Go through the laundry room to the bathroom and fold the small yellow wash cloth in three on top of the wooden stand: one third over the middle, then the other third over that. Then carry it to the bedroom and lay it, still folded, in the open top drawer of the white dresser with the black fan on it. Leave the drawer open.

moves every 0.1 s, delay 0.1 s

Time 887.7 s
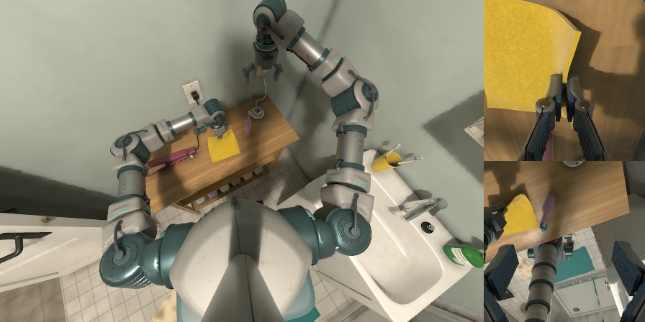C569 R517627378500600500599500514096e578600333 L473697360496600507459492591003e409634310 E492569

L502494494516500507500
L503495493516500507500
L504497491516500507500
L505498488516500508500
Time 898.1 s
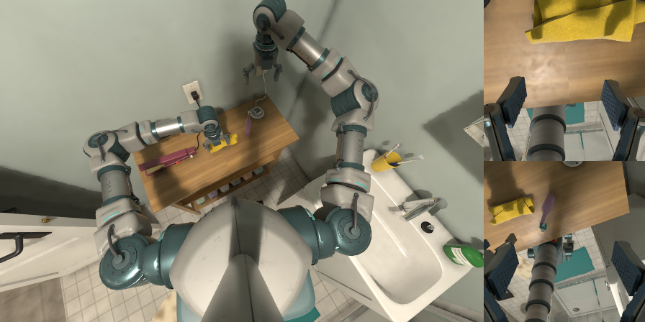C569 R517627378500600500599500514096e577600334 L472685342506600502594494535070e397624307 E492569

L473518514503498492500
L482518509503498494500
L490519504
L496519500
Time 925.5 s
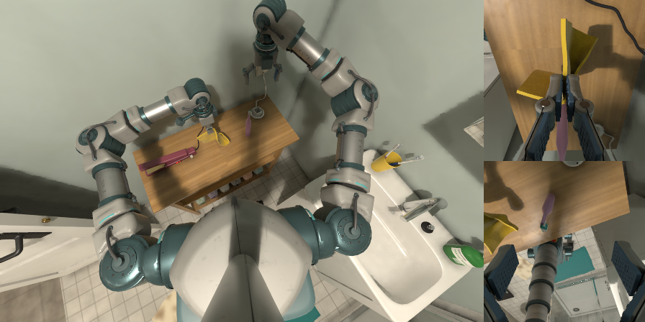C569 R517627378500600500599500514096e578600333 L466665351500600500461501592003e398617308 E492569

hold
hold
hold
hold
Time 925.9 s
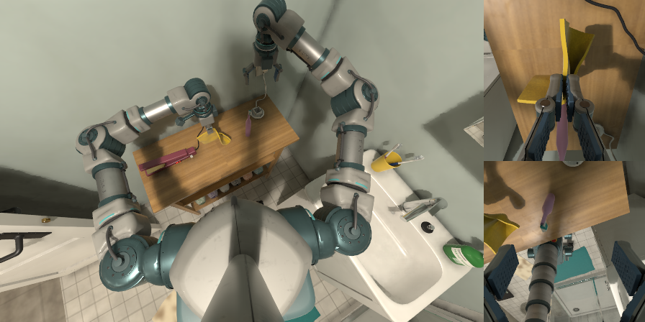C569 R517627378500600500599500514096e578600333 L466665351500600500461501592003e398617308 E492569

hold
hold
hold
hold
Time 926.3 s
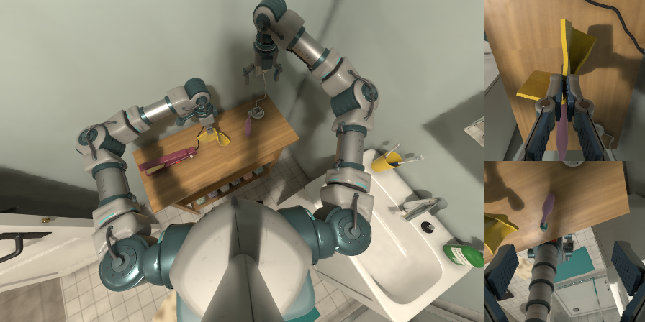C569 R517627378500600500599500514096e578600333 L466665351500600500461501592003e398617308 E492569

hold
hold
hold
hold
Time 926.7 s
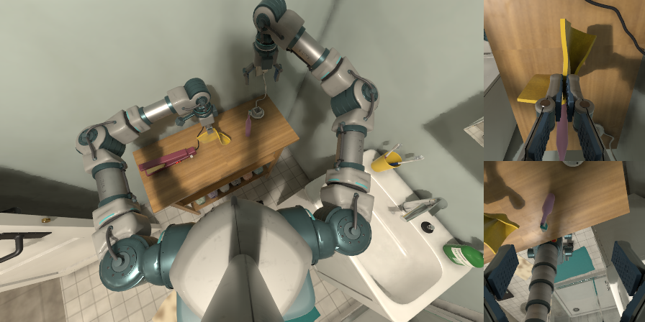C569 R517627378500600500599500514096e578600333 L466665351500600500461501592003e398617308 E492569

hold
hold
hold
hold
hold
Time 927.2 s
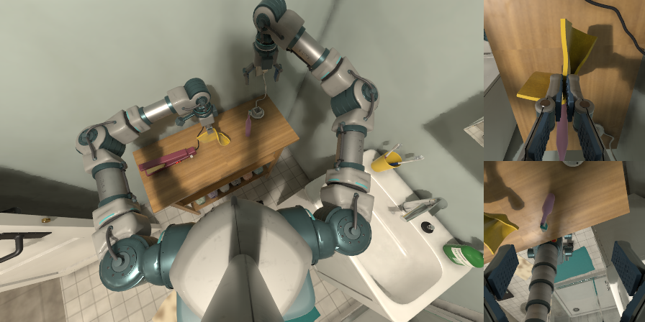C569 R517627378500600500599500514096e578600333 L466665351500600500461501592003e398617308 E492569

hold
hold
hold
L504508503
L509519508
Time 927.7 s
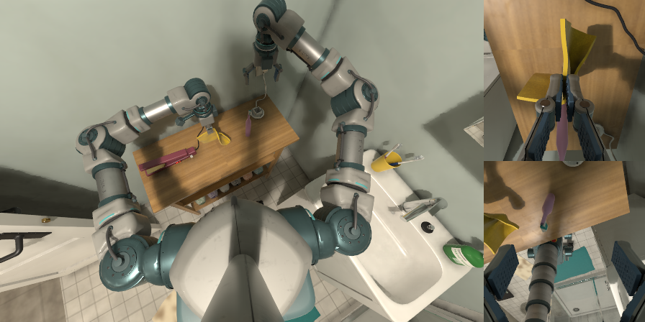C569 R517627378500600500599500514096e578600333 L466665351500600500461501592003e398617308 E492569

L512527510
L511528508
L508527498
L505524487
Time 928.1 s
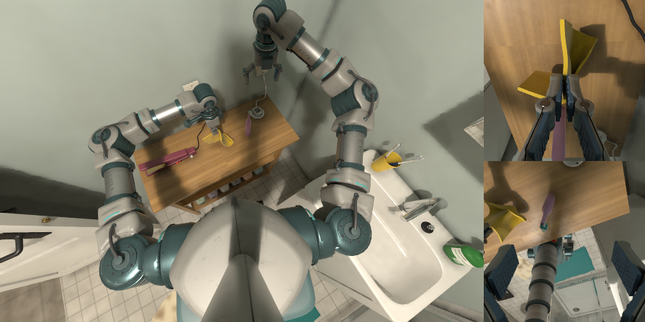C569 R517627378500600500599500514096e578600333 L471676354500600499461501592003e403622310 E492569

L502520480
L501518477501500500500
L501516476502500501500e493507495
L501515475503500501500
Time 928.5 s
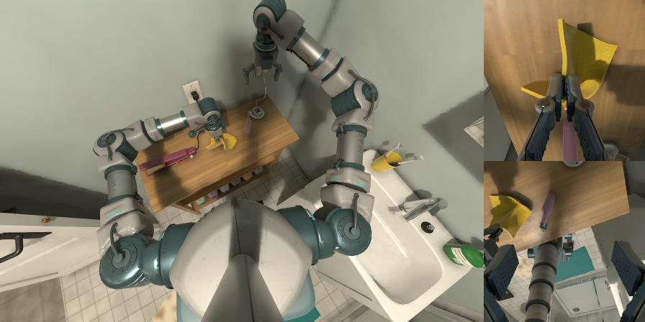C569 R517627378500600500599500514096e578600333 L472686348500600500461500592003e402628308 E492569

L502513474504500502500
L502512473504500502500
L502511474505500502500
L502511475505500502500
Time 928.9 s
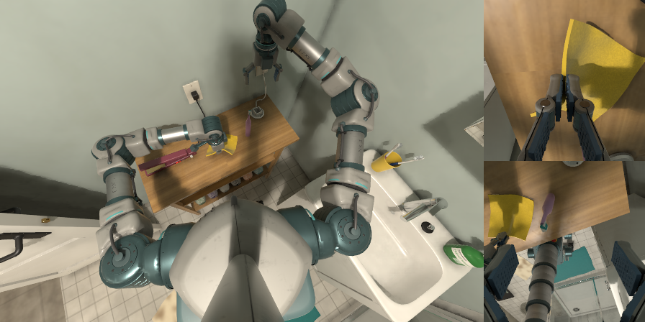C569 R517627378500600500599500514096e578600333 L473692337497600506461494592003e399630306 E492569

L502511477505500502500
L502510479505500502500
L502509481505500503500
L502508483505500503500
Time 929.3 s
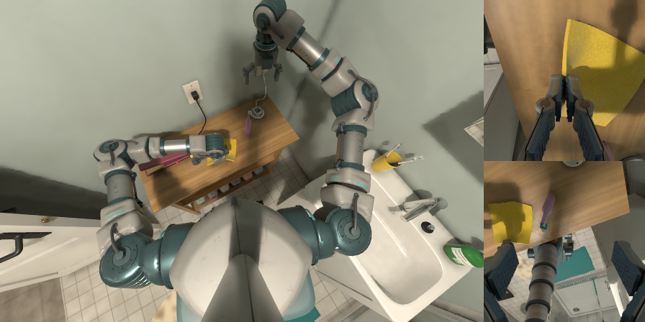C569 R517627378500600500599500514096e578600333 L474697328494599514461485591003e398634305 E492569

L501505489
L500501495502500500500
hold
L500498499500500500500
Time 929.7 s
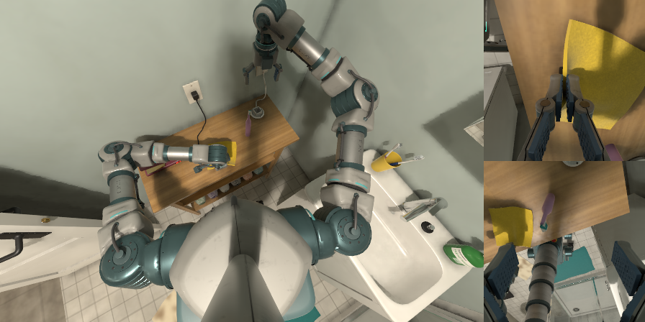C569 R517627378500600500599500514096e577600334 L474700323492598519461480590003e399636305 E492569

L500498499
L500498500499501500500
L499496503494502498500
L499493507488503496500
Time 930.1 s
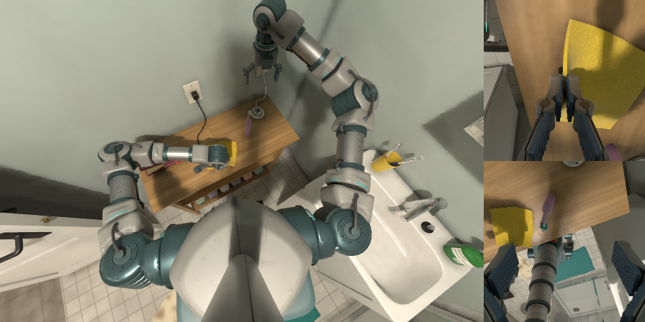C569 R517627378500600500599500514096e577600334 L474700323492598518462480590003e399636305 E492569

L499491509486503495500
L499491508485504494500
L499491508485504494500
L499491509485504495500
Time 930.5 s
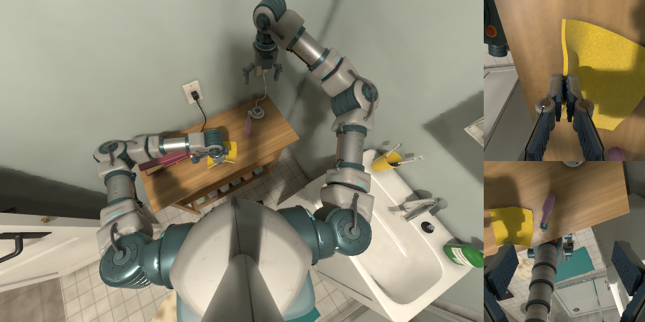C569 R517627378500600500599500514096e577600333 L474697327499600499466501594003e398634305 E492569

L499493509485504495500
L499495509485504495500
L499497512486504495500
L498500516486505496500
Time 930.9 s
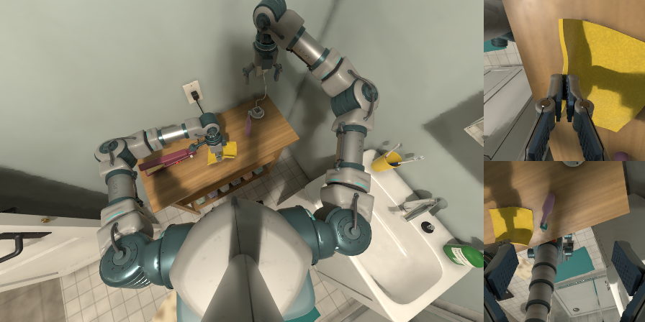C569 R517627378500600500599500514096e578600334 L474694331506597476472525593003e400634306 E492569

L498503517485505496500
L498505516486505496500
L498508515491504498500
L498511513495504499500
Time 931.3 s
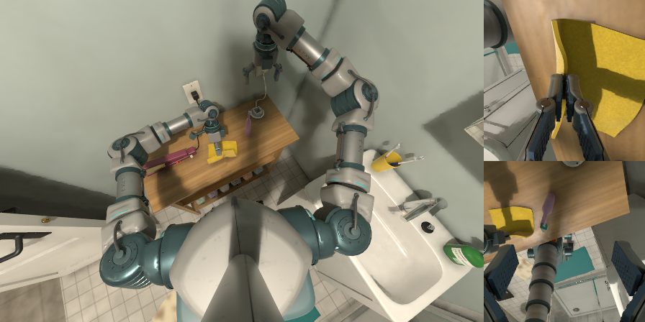C569 R517627378500600500599500514096e578600333 L473696338510589455482546587003e408636309 E492569

L498513511498503500500
L498512509500502500500
L499507505
L500502501501501501500
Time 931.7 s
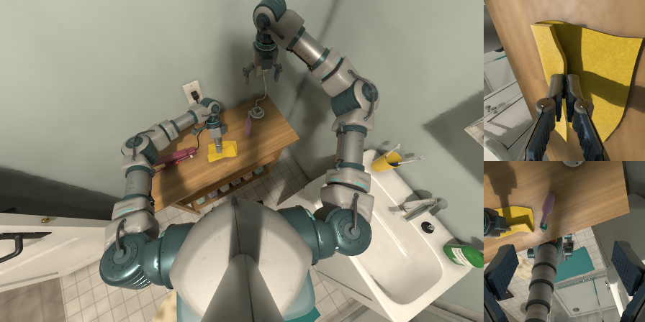C569 R517627378500600500599500514096e577600333 L473701344509586449486551585003e415638311 E492569

L500499499
L500498499501500500500
L499498499501501500500
L499498499501505500500
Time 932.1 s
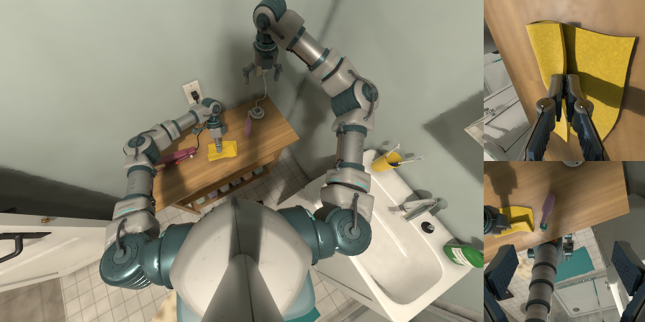C569 R517627378500600500599500514096e577600333 L473702345508586450486550585003e416638312 E492569

L500498499501509500500
L501499499501511500500
L501499499501512500500
L500498498501512500500
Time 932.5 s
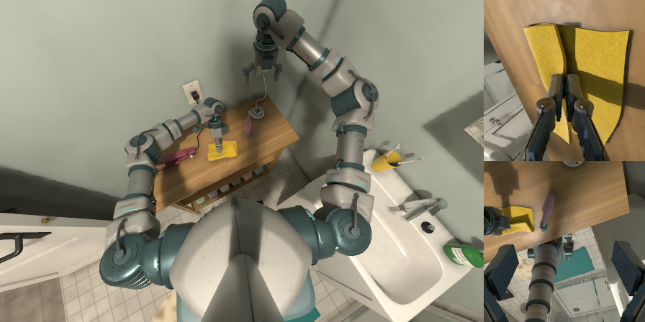C569 R517627378500600500599500514096e578600333 L473702345502587451496549587003e418638312 E492569

L500498499501512500500
L500498499502512500500
L501498499502511500500
L500498498501507500500
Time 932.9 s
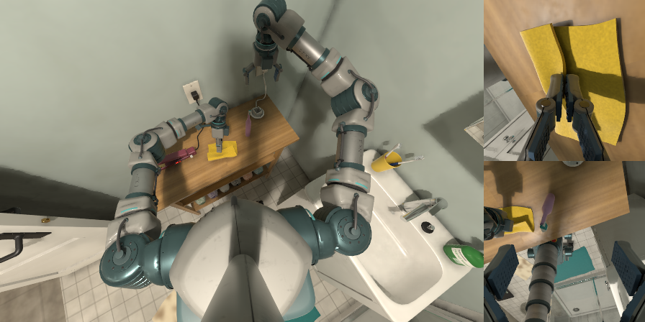C569 R517627378500600500599500514096e577600333 L473702345494588453511548587003e421637314 E492569

hold
L499499499
hold
hold
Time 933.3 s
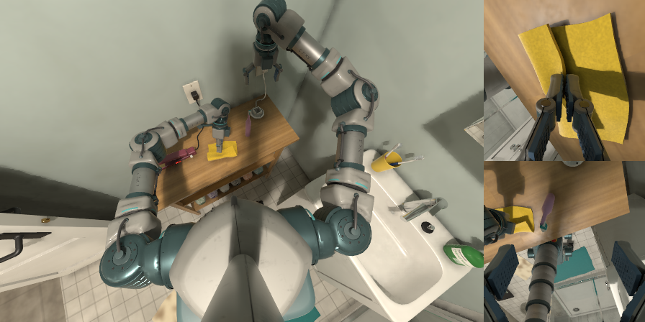C569 R517627378500600500599500514096e577600333 L473702345491588454517547587003e422636314 E492569

hold
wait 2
L500495493504500499500
L501491487509501498500
L502488484511502497500
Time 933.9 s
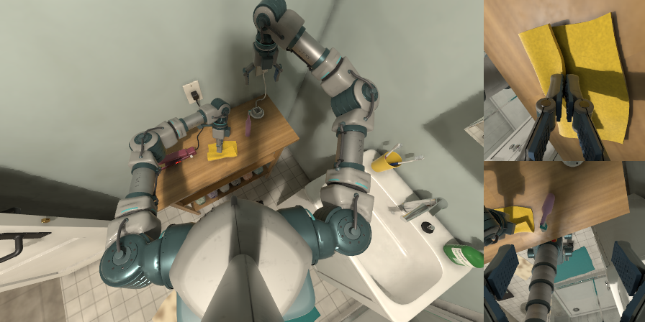C569 R517627378500600500599500514096e577600333 L473702344491589456517545588002e420636313 E492569

L502489485511502497500
L502490486509502497500
L502492488507502498500
L501498497500501500500
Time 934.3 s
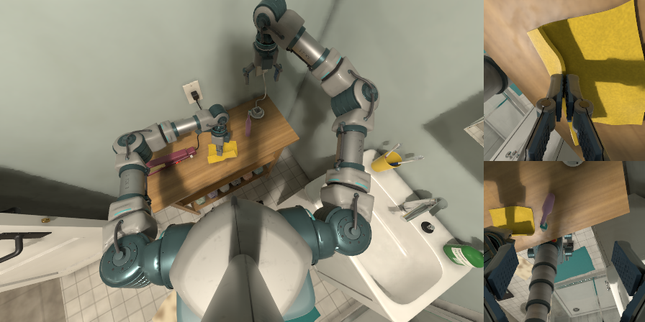C569 R517627378500600500599500514096e578600333 L475697337494596472521529593002e409633311 E492569

L500504505493501502500
L500507509490501502500
L501507510490501502500
L500507509490502502500
